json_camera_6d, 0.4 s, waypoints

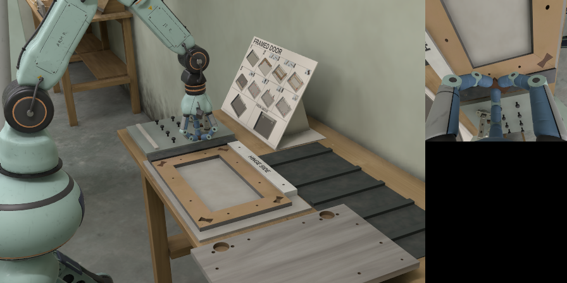R -41 -7 1563, 5 91 42, -92 -12 36, 11, tips 0 -15 132, 11 6 133, -12 6 133. Base. Camera 699, -5 -91 -41
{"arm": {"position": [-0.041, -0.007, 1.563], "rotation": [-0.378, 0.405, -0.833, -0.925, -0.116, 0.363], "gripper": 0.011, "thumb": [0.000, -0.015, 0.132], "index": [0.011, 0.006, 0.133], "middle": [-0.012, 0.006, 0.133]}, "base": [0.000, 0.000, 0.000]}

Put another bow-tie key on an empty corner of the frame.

{"arm": {"position": [0.018, 0.021, 1.491], "rotation": [-0.727, 0.318, -0.608, -0.684, -0.267, 0.679], "gripper": 0.000, "thumb": [0.000, -0.014, 0.131], "index": [0.004, 0.006, 0.129], "middle": [-0.005, 0.005, 0.129]}, "base": [0.000, 0.000, 0.000]}
